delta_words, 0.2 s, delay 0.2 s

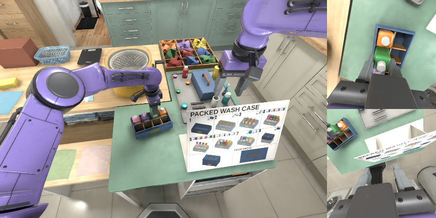R 198 324 325, 0 100 0, 100 0 0, 56. L -52 596 465, 0 100 0, 35 0 -94, 38. Base. Head 0 52. Camera 706, 0 79 62, 100 0 0

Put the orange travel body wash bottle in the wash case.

R right 0 L down 11 close 10 E500500
